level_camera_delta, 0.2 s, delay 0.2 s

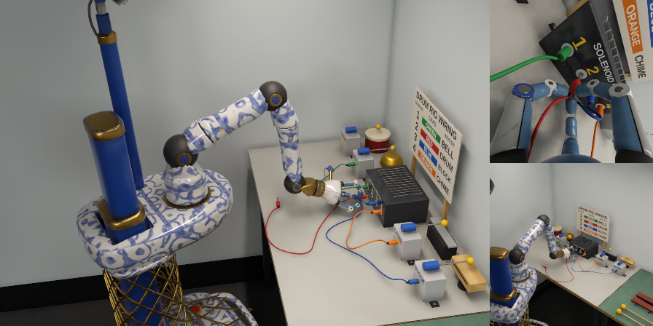R 335 1150 1573, 92 38 10, 28 -46 -84, 11, tips 0 -14 133, 12 8 134, -11 6 133. Base. Camera 1188, -3 53 85, 100 6 0

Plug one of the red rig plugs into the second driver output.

R501499500500500500489t500504497i494496496m506497496
